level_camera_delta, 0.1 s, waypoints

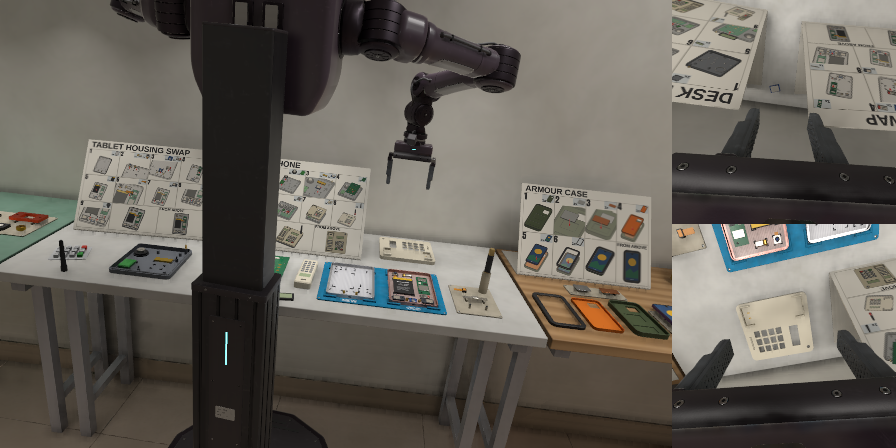R 255 358 1397, 0 100 0, -98 0 19, 110. L -330 298 1537, -1 100 0, -100 -1 1, 50. Base. Camera 1400, 3 34 94, 100 -9 0

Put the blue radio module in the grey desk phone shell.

R499499499500500500500 L498499499500500500500 B523492500
